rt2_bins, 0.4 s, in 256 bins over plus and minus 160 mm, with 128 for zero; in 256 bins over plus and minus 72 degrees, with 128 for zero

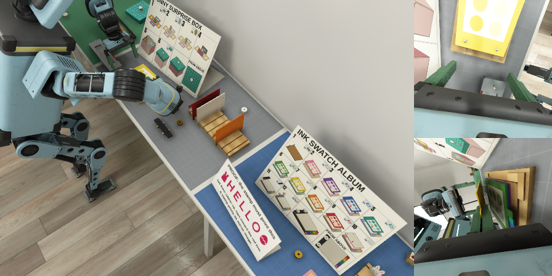R 415 -271 61, 1 98 -21, -1 -21 -98, 1. L 392 -104 64, 0 -26 -97, -100 0 0, 110. Base. Camera 7 -1226 1168, 33 42 -84, 79 -61 0

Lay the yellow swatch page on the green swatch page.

0 128 128 122 128 128 128 254 128 128 128 128 128 128 0 128 128 128
